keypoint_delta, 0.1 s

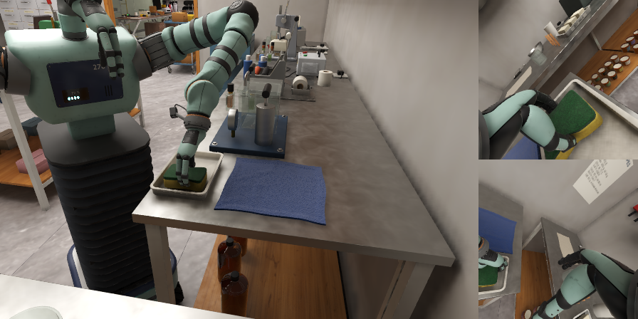R -241 128 582, 0 100 0, 58 0 -82, 81, tips 13 -10 103, 18 89 104, 3 90 105. L -116 397 630, 0 100 0, 17 0 99, 44, tips 13 -12 105, 18 -67 105, 4 -68 105. Camera 427, 1 48 88, 100 -3 0

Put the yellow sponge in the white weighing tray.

R500500500 L500502500496500482502499519t500490499i500506499m500503499
